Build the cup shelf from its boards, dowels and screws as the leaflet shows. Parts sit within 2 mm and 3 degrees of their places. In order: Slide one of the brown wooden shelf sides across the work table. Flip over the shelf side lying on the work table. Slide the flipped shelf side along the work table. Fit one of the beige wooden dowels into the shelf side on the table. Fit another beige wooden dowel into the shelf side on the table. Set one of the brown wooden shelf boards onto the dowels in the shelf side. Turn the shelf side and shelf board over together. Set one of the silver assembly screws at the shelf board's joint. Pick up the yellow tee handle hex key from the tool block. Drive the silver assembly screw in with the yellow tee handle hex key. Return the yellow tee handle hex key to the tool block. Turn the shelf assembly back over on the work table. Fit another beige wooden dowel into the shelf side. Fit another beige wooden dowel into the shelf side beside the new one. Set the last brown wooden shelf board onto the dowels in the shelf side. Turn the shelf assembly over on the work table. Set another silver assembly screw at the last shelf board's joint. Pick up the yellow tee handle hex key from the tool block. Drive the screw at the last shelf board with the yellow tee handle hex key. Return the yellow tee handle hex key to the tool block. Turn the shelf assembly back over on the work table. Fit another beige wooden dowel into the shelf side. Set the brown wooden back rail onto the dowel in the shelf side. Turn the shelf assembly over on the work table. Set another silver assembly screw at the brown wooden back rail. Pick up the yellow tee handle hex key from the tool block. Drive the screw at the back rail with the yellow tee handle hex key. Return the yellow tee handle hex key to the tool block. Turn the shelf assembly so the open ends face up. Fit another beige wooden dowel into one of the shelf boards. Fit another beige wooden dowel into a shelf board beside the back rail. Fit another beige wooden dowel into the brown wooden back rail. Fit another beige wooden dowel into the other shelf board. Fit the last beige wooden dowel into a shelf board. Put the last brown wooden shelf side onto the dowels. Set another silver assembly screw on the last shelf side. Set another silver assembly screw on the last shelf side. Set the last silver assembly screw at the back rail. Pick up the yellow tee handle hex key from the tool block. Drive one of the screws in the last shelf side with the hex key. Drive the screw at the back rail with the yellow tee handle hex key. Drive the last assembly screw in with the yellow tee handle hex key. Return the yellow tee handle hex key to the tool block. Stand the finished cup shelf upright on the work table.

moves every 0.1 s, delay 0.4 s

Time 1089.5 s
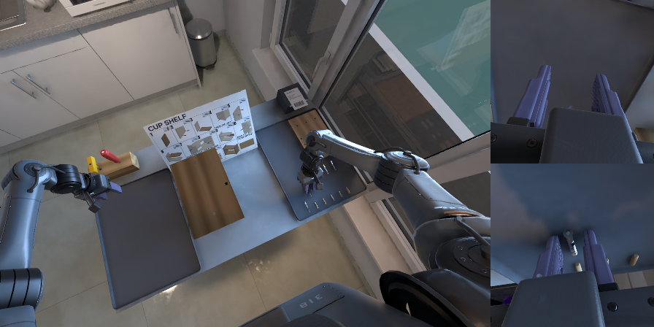C570 R573737305517591461592500540026e597625292 L374700295503600501591496541048e393606230

hold
R500500500500500500494
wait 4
R500500500500500500494
hold
R500500500500500500495
hold
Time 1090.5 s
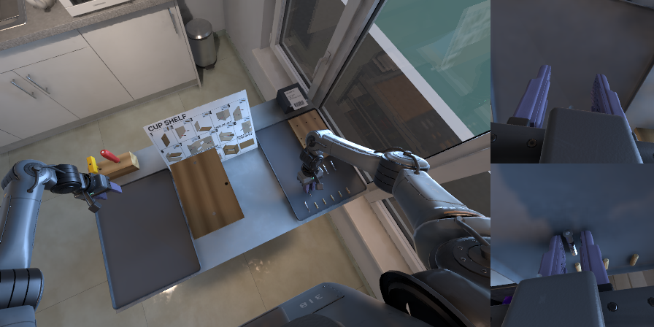C570 R573737305517591461592500540020e597625291 L374700296503600501591496541048e393606230

R500500500500500500497
hold
hold
hold
